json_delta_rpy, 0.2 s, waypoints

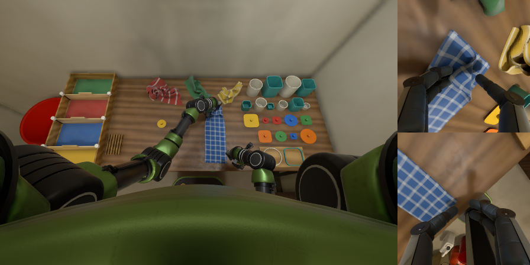R 248 -182 86, 0 0 -100, -66 -75 0, 18, tips 0 -19 146, 12 17 147, -12 17 146. L 569 -96 29, 18 -25 -95, 56 -77 31, 40, tips 0 29 145, 12 -28 146, -12 -28 147. Base. Head 0 69. Camera 88 -1 905, 36 0 -93, 0 -100 0

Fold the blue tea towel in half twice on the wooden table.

{"right": {"position": {"x": -0.2, "y": 0.2, "z": 0.1}, "thumb": {"thumb_x": 0.0, "thumb_y": -0.1, "thumb_z": -0.1}, "index": {"index_x": 0.0, "index_y": 0.3, "index_z": -0.3}, "middle": {"middle_x": 0.0, "middle_y": 0.4, "middle_z": -0.1}}, "left": {"position": {"x": 1.3, "y": -2.0, "z": 0.2}, "thumb": {"thumb_x": 0.0, "thumb_y": 0.1, "thumb_z": 0.0}, "index": {"index_x": 0.0, "index_y": -0.1, "index_z": -0.1}, "middle": {"middle_x": 0.0, "middle_y": -0.7, "middle_z": -0.1}}, "head": {"pan": 0.0, "tilt": -0.1}}
